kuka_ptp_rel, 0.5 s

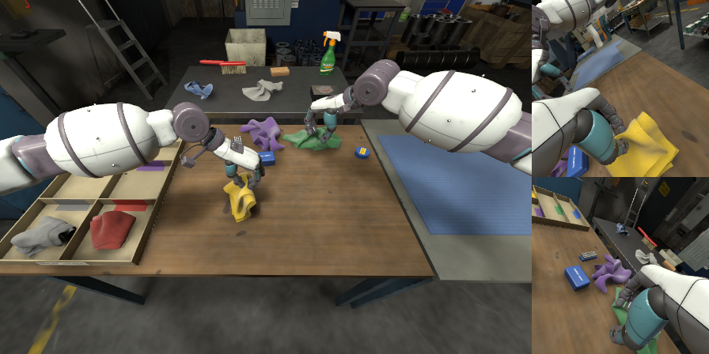R joints 96 53 -73 102 70 -57 15, 777 -184 957, 0 1 -100, 82 57 1, 38, tips 21 29 153, 30 87 155, 5 87 154. L joints 96 51 -83 114 93 -54 -30, 598 64 902, 0 0 -100, -6 100 0, 7, tips 23 -46 152, 30 -74 154, 6 -73 154. Torso joints 456. Base. Head 0 50. Camera 205 0 1408, 64 0 -77, 0 -100 0

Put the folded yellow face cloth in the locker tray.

R: GRIP(37.8)
L: PTP_REL {A1 1.75, A2 3.86, A3 2.84, A4 1.34, A5 3.60, A6 -2.75, A7 -0.78}
L: GRIP(0.0)
